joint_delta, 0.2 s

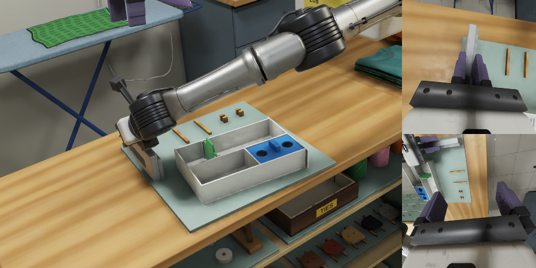R joints 112 28 -100 81 -72 84 52, 607 -123 295, 12 12 -99, 1 -99 -12, 94. L joints 90 10 -122 42 -8 58 -92, 694 15 85, -4 -79 -62, -100 5 0, 15. Torso joints 331. Base. Camera 1010 905 640, -40 -75 -53, -84 53 -11

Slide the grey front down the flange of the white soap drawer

L507503500506499500505485 B500500500
